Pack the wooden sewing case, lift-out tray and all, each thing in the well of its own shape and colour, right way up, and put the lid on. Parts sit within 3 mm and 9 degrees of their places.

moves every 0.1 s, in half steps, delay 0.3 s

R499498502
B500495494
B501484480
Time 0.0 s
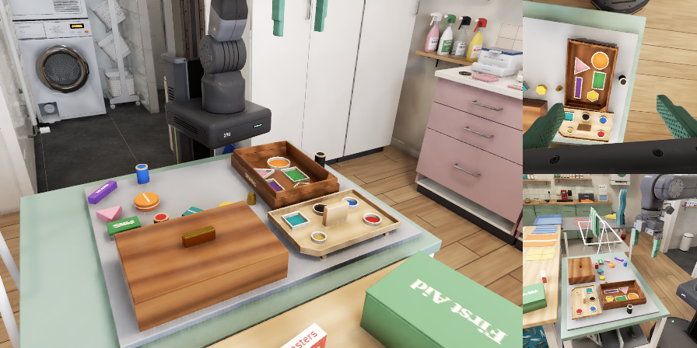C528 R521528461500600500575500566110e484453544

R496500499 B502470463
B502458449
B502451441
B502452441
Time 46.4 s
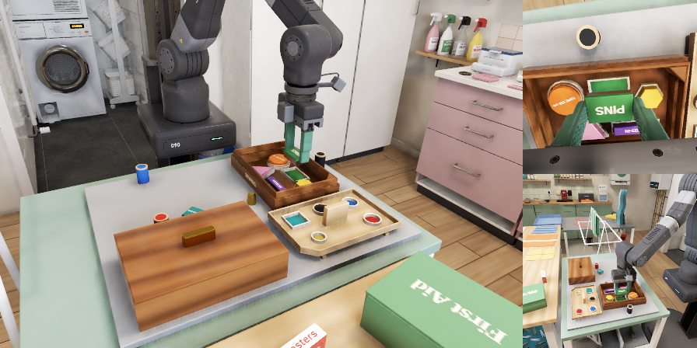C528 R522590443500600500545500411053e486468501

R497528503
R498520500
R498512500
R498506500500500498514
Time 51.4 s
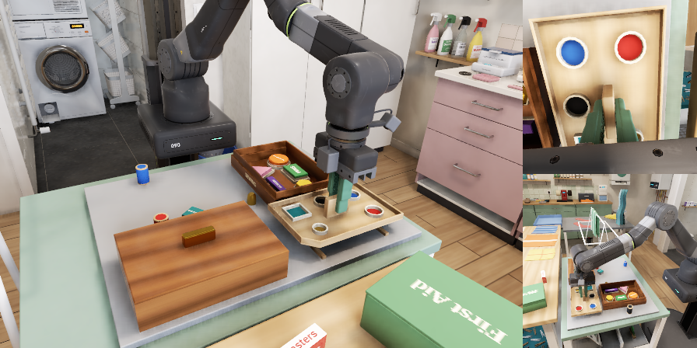C528 R538594398501600500547500412011e498496474

R482460535500474500500
R479482540500468500500
R478494538500464500500
R480498538500462500500
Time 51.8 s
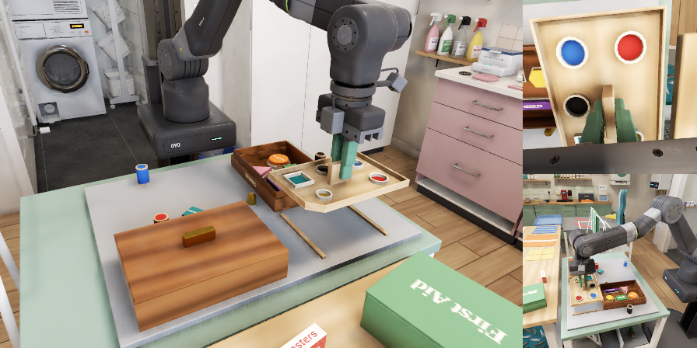C528 R537576399500600500551500414011e495489478

R481498540500462500500
R481498540500462500500
R480498538500462500500
R480496538500462500500
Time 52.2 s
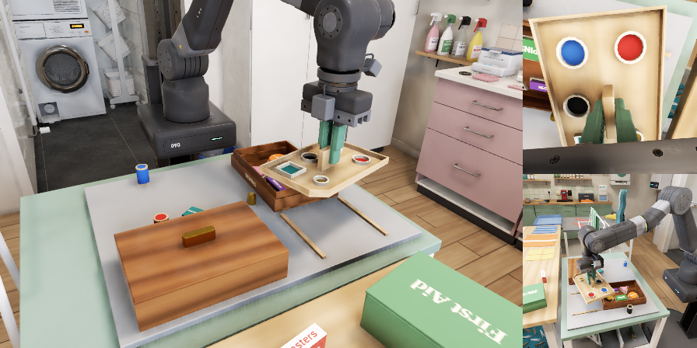C528 R533574408500600500572500431011e491481484

R480496538500462500500
R480498538500462500500
R480500538500462500500
R479498540500462500500
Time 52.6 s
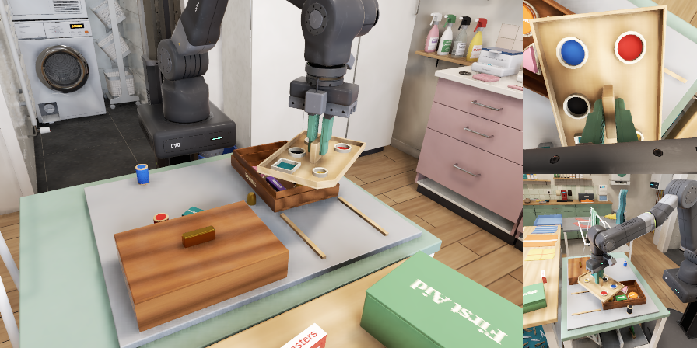C528 R529574416500600500589499455011e488475490

R479500540500464500500
R480502538500464502500
R482502537500462502500
R480504538502462500500
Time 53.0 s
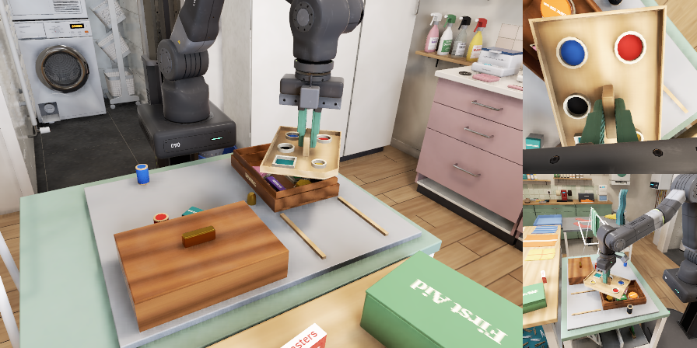C528 R525574424501600499598499483011e484470495

R480506538500462500500
R480510536500462500500
R482514535500464500500
R481526533500468500500
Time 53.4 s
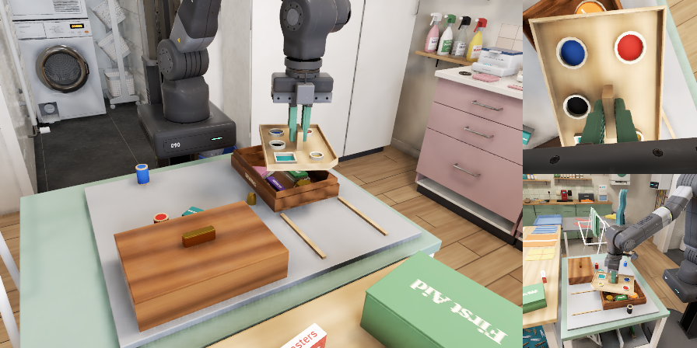C528 R521575432500600500599500511011e481466500

R485534530500474500500
R490532519500484500500
R496526509
R499514502
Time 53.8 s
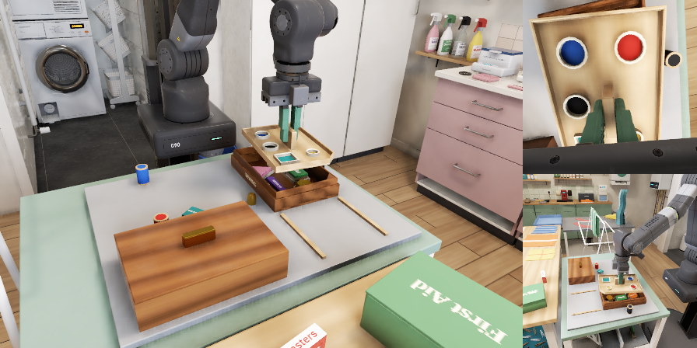C528 R517579440500600500592500538011e480464504

hold
R497498503500500500500
hold
R498498500
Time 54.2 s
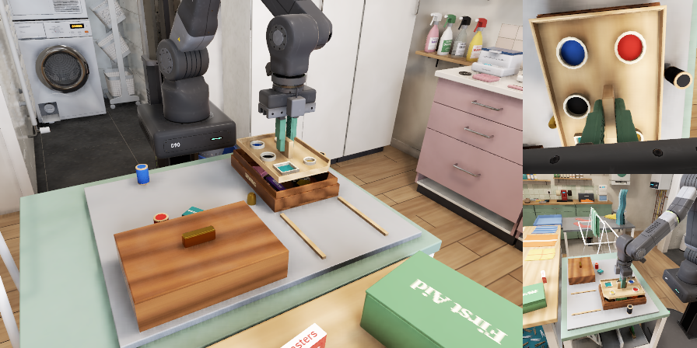C528 R516585442500600500590500545011e481465503

hold
R500500500498500499500
R500502500495500497500
R500506500493500498500
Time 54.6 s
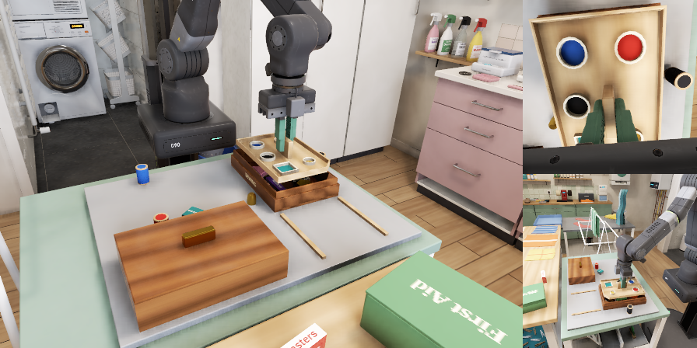C528 R516585442500600500589500545011e481465503

R500508500493500498500
R498508500495500497500
R497508503
R497510505
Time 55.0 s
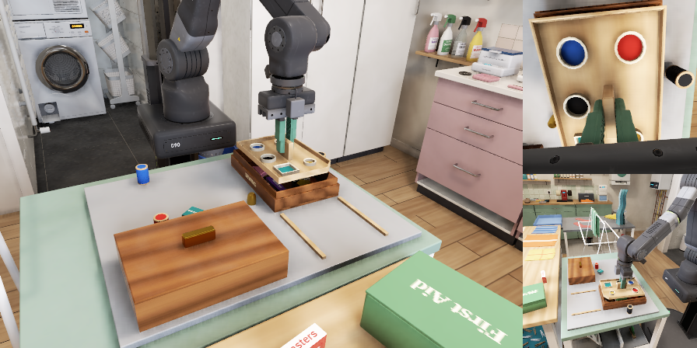C528 R516586442502600497589500545011e481465503

R498510507
R497510505
R497510503502500501500
R499512502505500503500
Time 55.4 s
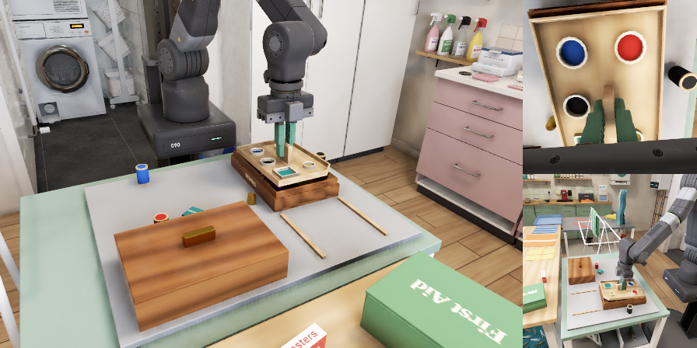C528 R516589442503600495590500545011e481465503

R498512500507500502500
R498508500505500503500
R500504500502500501500
R500504500
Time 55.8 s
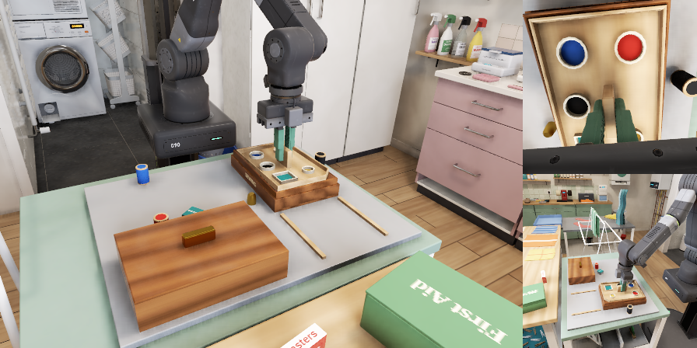C528 R516591442502600497589500545011e483467501

hold
hold
R498502500500500498517
hold
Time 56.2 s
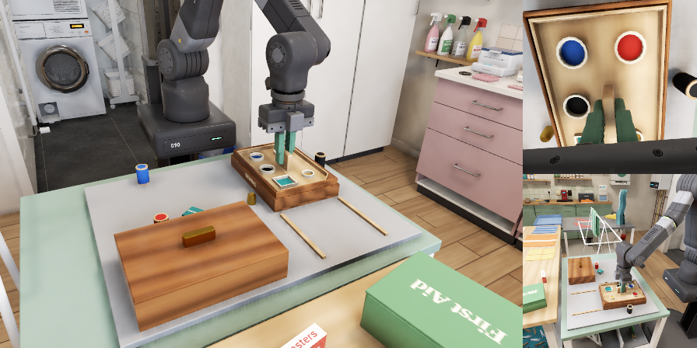C528 R516593442500600500589500545011e484468499

hold
hold
hold
hold
R499494502
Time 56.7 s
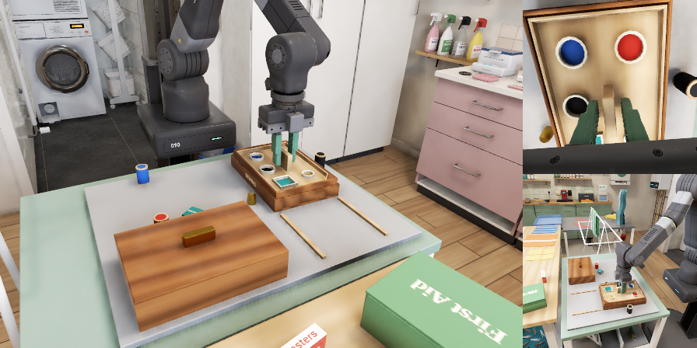C528 R516593442500600500589500545028e484468499

R499482502
R498466500
R498452500
R498448499500500500512
R487460489
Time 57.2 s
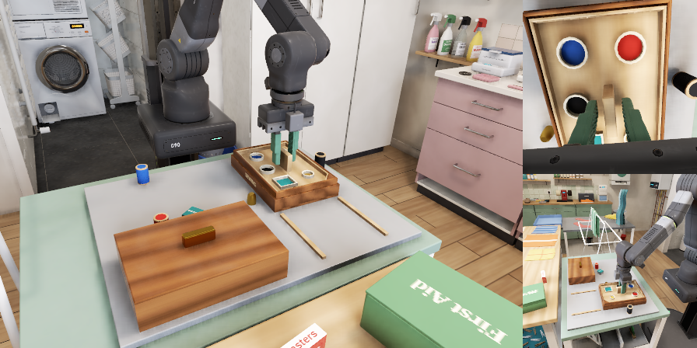C528 R516592442501600500589499545028e484468500

R472478476
R453490458500502500500
R439494445
R429496437498504500500
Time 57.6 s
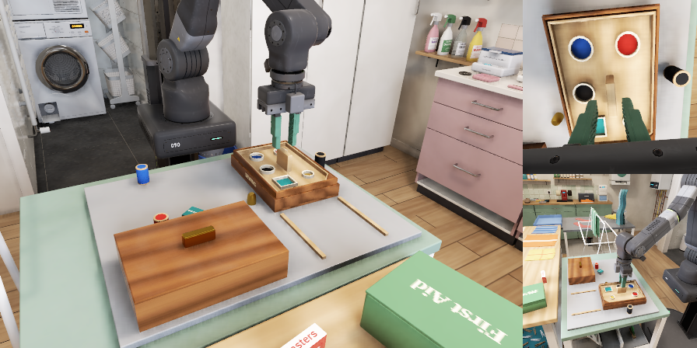C528 R515582441501600500589499545028e479464503

R426498434
R424498432500504500500
R424498432500504500500
R424500432500504502500
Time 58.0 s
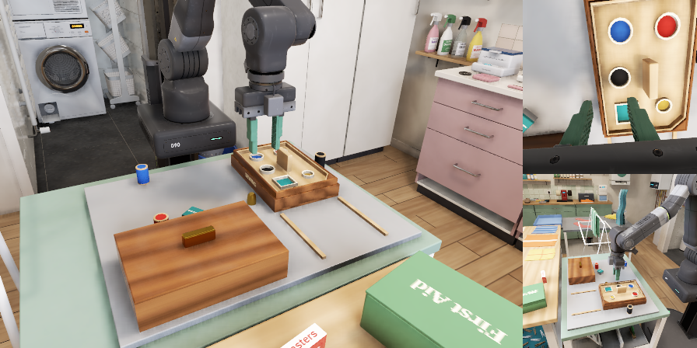C528 R502581429501600500590499543040e475465497

R426500432499504502500
R426502432498504500500
R426504434500504500500
R426508434500504500500
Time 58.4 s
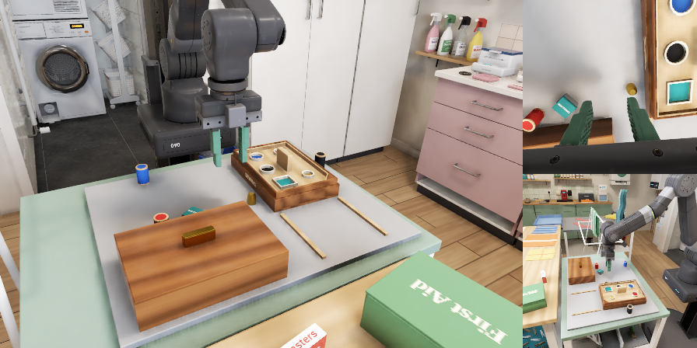C528 R486581414501600501591499541040e469469488

R431510436498504500500
R442514446498504500500
R455520459
R474524478
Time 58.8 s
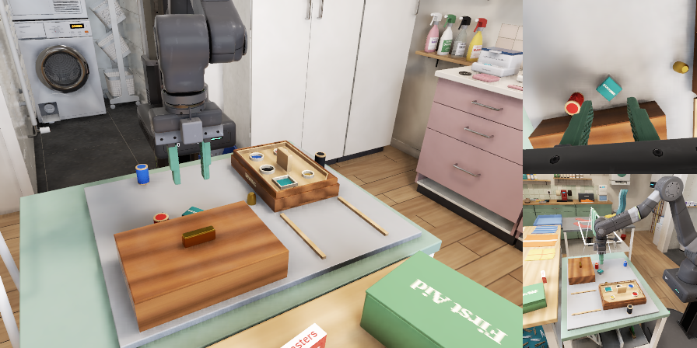C528 R470582398501600501593499538040e463475477

R490522492
R498512500
R499504502
hold
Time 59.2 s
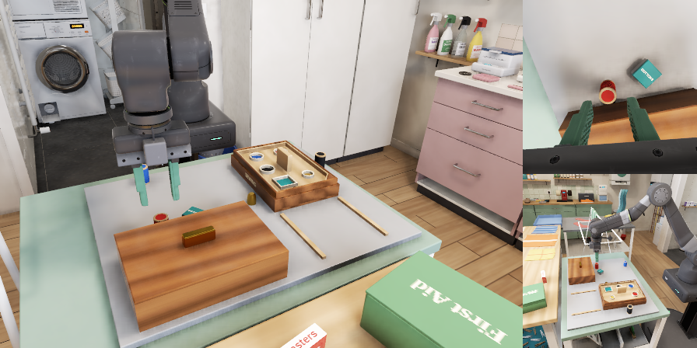C528 R460587389501600500593499536040e459481469

R500498502
hold
hold
R503498503
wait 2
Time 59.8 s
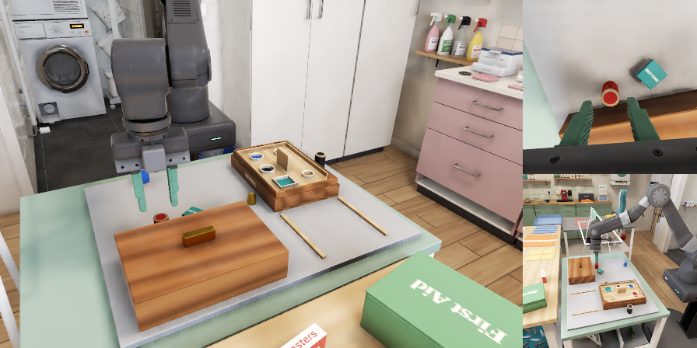C528 R460589389500600500593500536040e459482468

hold
R500512502
R502526501
R502538501
R501542504
